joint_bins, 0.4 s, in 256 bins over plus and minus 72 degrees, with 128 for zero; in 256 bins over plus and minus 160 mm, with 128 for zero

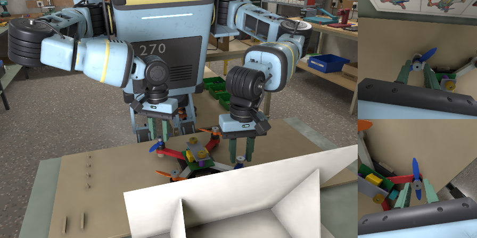R joints 112 29 -111 120 -99 72 131, 369 -95 81, 0 0 -100, -62 -79 0, 31. L joints 100 19 -91 77 81 -83 -131, 551 86 81, 0 0 -100, -17 -99 0, 31. Torso joints 454. Base. Camera 1126 -220 525, -87 21 -45, 26 96 -4

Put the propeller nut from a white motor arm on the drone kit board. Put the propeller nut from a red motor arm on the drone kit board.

127 129 130 128 128 129 159 24 129 128 126 129 129 129 98 24 128 128 128 128
